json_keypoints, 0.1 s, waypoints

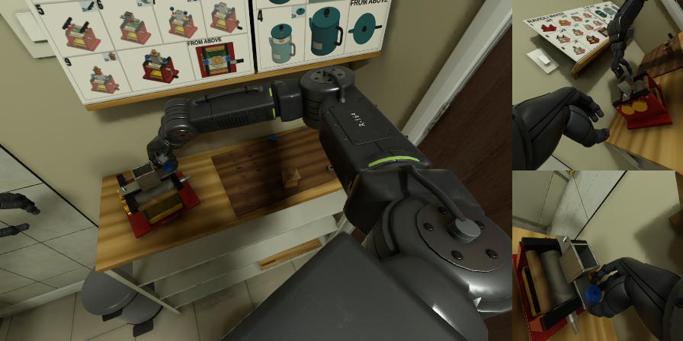R 590 -106 142, 1 -2 -100, 88 47 0, 17, tips 5 20 105, 22 60 106, 5 38 58, -9 35 52, -18 34 48. L 568 184 199, 23 -39 -89, -45 77 -46, 20, tips 12 -23 104, 18 -56 105, 3 -55 105, -10 -56 102, -23 -58 92. Base. Head -38 50. Camera 115 -47 605, 51 -40 -76, -62 -79 0
{"right": {"points": [588.8, -103.3, 261.9, 573.7, -114.7, 142.0, 606.2, -97.4, 141.9], "thumb": [5.2, 19.6, 104.9], "index": [22.0, 60.2, 105.7], "middle": [5.3, 37.9, 57.7], "ring": [-8.5, 34.9, 52.3], "little": [-18.2, 33.6, 47.6]}, "left": {"points": [540.3, 230.9, 306.0, 559.4, 199.3, 190.1, 577.4, 168.8, 208.2], "thumb": [12.2, -23.0, 104.1], "index": [17.7, -55.5, 105.4], "middle": [3.4, -55.2, 104.8], "ring": [-10.5, -56.4, 102.2], "little": [-23.0, -57.8, 91.9]}, "base": [0.0, 0.0, 0.000], "head": [-0.664, 0.868]}

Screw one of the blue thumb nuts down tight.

{"right": {"points": [587.6, -103.4, 262.4, 579.7, -110.4, 142.4, 598.1, -100.6, 142.5], "thumb": [1.9, 31.8, 103.9], "index": [25.2, 48.0, 104.1], "middle": [5.2, 37.9, 57.1], "ring": [-8.5, 34.9, 51.9], "little": [-18.1, 33.7, 47.7]}, "left": {"points": [540.3, 231.2, 305.6, 559.5, 198.9, 189.9, 577.7, 168.4, 208.4], "thumb": [12.3, -22.7, 104.2], "index": [17.7, -55.7, 105.4], "middle": [3.4, -55.4, 104.9], "ring": [-10.5, -57.1, 102.3], "little": [-23.0, -58.5, 91.6]}, "base": [-0.4, 0.1, 0.000], "head": [-0.662, 0.867]}
